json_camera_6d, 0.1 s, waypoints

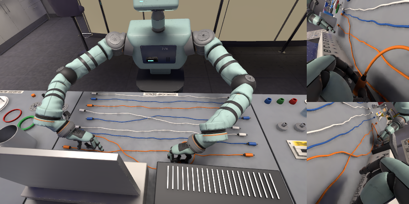R -258 192 619, 3 82 56, 99 4 -12, 61, tips 13 -11 103, 13 89 104, 5 37 62. L 94 235 580, 1 88 48, 99 6 -13, 5, tips 15 -26 90, 15 -48 92, 6 -37 56. Base. Camera 634, -6 -65 -75
{"right": {"position": [-0.258, 0.192, 0.619], "rotation": [0.117, -0.564, 0.817, 0.993, 0.038, -0.116], "gripper": 0.061, "thumb": [0.013, -0.011, 0.103], "index": [0.013, 0.089, 0.104], "middle": [0.005, 0.037, 0.062]}, "left": {"position": [0.094, 0.235, 0.580], "rotation": [0.145, -0.474, 0.869, 0.989, 0.063, -0.131], "gripper": 0.005, "thumb": [0.015, -0.026, 0.090], "index": [0.015, -0.048, 0.092], "middle": [0.006, -0.037, 0.056]}, "base": [0.000, 0.000, 0.000]}

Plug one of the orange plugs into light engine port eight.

{"right": {"position": [-0.258, 0.192, 0.620], "rotation": [0.108, -0.561, 0.821, 0.994, 0.033, -0.109], "gripper": 0.061, "thumb": [0.013, -0.011, 0.103], "index": [0.013, 0.089, 0.104], "middle": [0.005, 0.037, 0.062]}, "left": {"position": [0.094, 0.237, 0.578], "rotation": [0.147, -0.471, 0.870, 0.989, 0.066, -0.132], "gripper": 0.000, "thumb": [0.016, -0.029, 0.089], "index": [0.016, -0.046, 0.091], "middle": [0.006, -0.038, 0.054]}, "base": [0.000, 0.000, 0.000]}
